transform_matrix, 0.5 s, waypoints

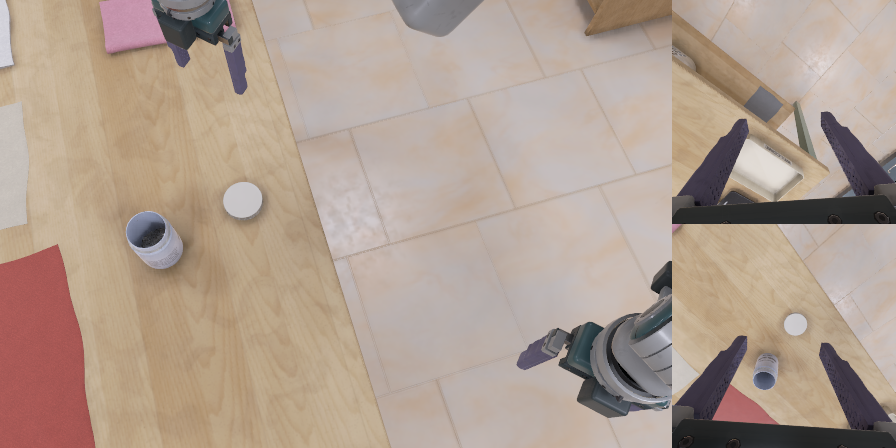R 234 -258 292, 0 0 -100, 0 100 0, 80. L 397 295 321, 0 0 -100, 0 100 0, 80. Camera 577 110 968, -32 -16 -93, -47 88 1
right matrix: -1.000 -0.001 0.000 0.234 -0.001 1.000 -0.001 -0.258 0.000 -0.001 -1.000 0.292; gripper: 0.080
left matrix: -1.000 0.000 0.000 0.397 0.000 1.000 0.000 0.295 0.000 0.000 -1.000 0.321; gripper: 0.080

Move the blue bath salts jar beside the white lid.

right matrix: -0.841 -0.541 -0.019 0.280 -0.540 0.841 -0.009 -0.266 0.021 0.003 -1.000 0.301
left matrix: -0.899 -0.424 -0.110 0.377 -0.367 0.866 -0.340 0.217 0.239 -0.265 -0.934 0.309
